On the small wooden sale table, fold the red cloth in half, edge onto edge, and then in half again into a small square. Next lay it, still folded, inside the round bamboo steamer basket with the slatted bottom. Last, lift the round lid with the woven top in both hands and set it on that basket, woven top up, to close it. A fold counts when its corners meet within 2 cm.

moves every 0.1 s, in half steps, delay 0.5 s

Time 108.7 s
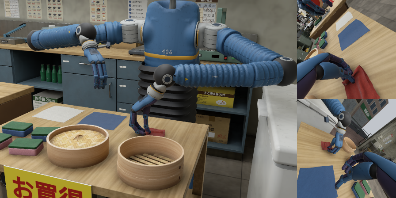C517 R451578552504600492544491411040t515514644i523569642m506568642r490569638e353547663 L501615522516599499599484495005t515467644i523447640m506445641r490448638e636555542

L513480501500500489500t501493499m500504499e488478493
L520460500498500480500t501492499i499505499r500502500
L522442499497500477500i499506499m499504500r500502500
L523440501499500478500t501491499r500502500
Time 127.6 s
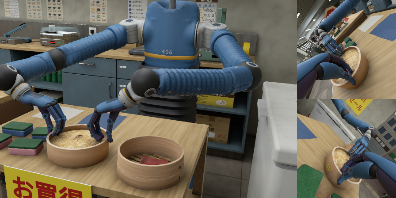C517 R422602485526597495595474481019t515526645i523560642m506560642r490558638e389563611 L468602476486599502597514481017t515474644i523442642m506441642r490441638e598560536

Rt500513499i499497498m500500499 Lr500504498
Rt501516499i499495498m500498499 Lt501488498i499506498m500502499
Rt501516498i499495498 Lt501486498m500502500r500503499
Lt501485498i500505499r500502499
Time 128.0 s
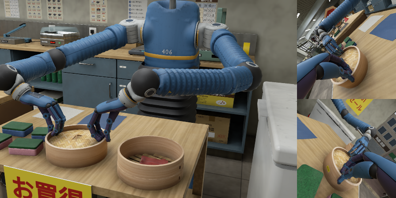C517 R422602485526597495595474481013t515528644i523555642m506556642r490556638e389563611 L468602476486599502597514480005t515464644i522446640m506443641r490442638e598560536

Ri499493498m500498500r500498500
hold
Rt502514499m500498500
Rr500497499 Li499505498
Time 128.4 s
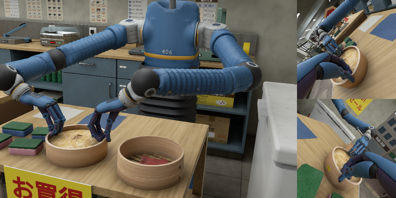C517 R422603485525597495595474481006t514534644i522554641m506555640r490554638e389563611 L469602476486599502597514480005t515465644i522447641m506444641r489444637e599560536

hold
Rt502515498r500498499 Lm500502499
Lr500501500
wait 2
R504476502 L501478503
R506454501 L501456503
R509438499i499493497 L504438502
R512434498 L507432499
R517428496e511466479 L512430498e493468495
R522424494e514462478 L516428494e496464494
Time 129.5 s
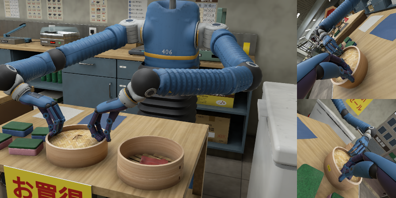C517 R422602485525597495595474481005t515534644i522554641m506554641r490552638e389563611 L469602476486599502597514481004t515465644i522447641m506445641r489443638e599560536

R533432490e521468472 L526432490
R546446485 L541448485
R562468477 L558468477
R576482470 L571482472
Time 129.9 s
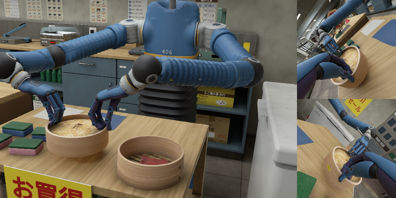C517 R423591485525597495595474481005t515534644i522554641m506554641r490552638e388559610 L470590475486599502597514480004t515465644i522447641m506444641r489443638e599555535

R584492467 L581492468e537504505
R589494466 L584496467e535500504
R589494466t501515499 L582494466t502486499i499506498e531500505
R586494467 L581494468e529502504
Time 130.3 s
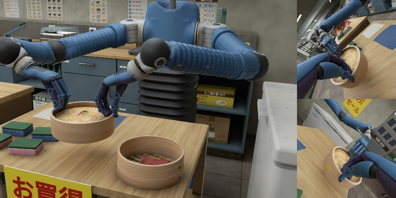C517 R429579482525597495595474481005t515534644i522554641m506554641r490552638e390553607 L476579473486599502597514481004t515465644i522447641m506444641r489443638e603549535

R586494467m500499499 L581496469e528506506
R584496467 L580496467i499506497r500502500e523502503
R583494468 L580494467e520500504
R581496469 L577496468e518500503
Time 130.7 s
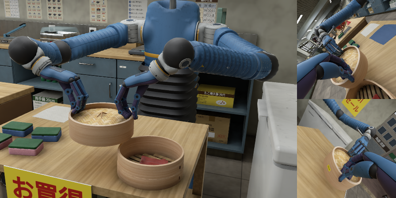C517 R446578475525597495595474481005t515534644i522554641m506554641r490552638e398552600 L493578465486599502597514480004t515465644i522447641m506444641r489443638e612548536

R573496473 L568498473r500502499
R562502477 L558500477
R552504481e560490472 L547502481
R543504486 L539504486
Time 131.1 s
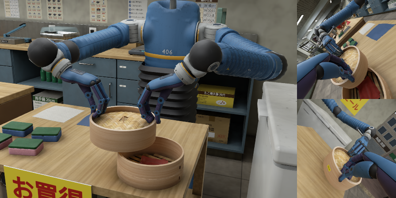C517 R463578467525597495595474481005t514534644i522554641m506554640r490552638e410550592 L510578458486599502597514480004t515465644i522447641m506444641r489444638e621548537

R527500492 L523500492t502485498
hold
hold
hold
